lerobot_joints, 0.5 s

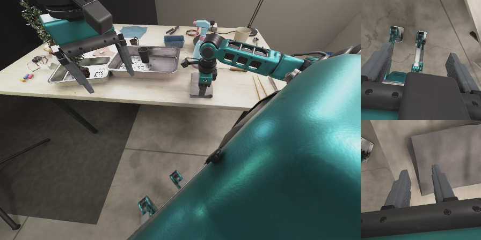R joints 7 69 -13 113 63 -92 161, 371 -410 43, 8 -8 -99, 70 -71 11, 37. L joints 107 1 -88 82 -73 94 -98, 403 -76 256, 0 0 -100, 0 -100 0, 94. Torso joints 130. Camera 95 -46 442, 43 -36 -83, -64 -77 0
{"right_j1.pos": 7.2, "right_j2.pos": 68.7, "right_j3.pos": -12.6, "right_j4.pos": 113.3, "right_j5.pos": 62.7, "right_j6.pos": -92.1, "right_j7.pos": 161.3, "right_grip.pos": 40, "left_j1.pos": 106.9, "left_j2.pos": 1.0, "left_j3.pos": -88.4, "left_j4.pos": 81.7, "left_j5.pos": -73.4, "left_j6.pos": 94.2, "left_j7.pos": -98.4, "left_grip.pos": 100, "t1.pos": 129.6}

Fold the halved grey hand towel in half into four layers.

{"right_j1.pos": 3.0, "right_j2.pos": 67.8, "right_j3.pos": -13.4, "right_j4.pos": 112.1, "right_j5.pos": 58.4, "right_j6.pos": -86.8, "right_j7.pos": 161.1, "right_grip.pos": 34, "left_j1.pos": 106.9, "left_j2.pos": 0.9, "left_j3.pos": -88.5, "left_j4.pos": 81.5, "left_j5.pos": -73.5, "left_j6.pos": 94.2, "left_j7.pos": -98.5, "left_grip.pos": 100, "t1.pos": 129.6}
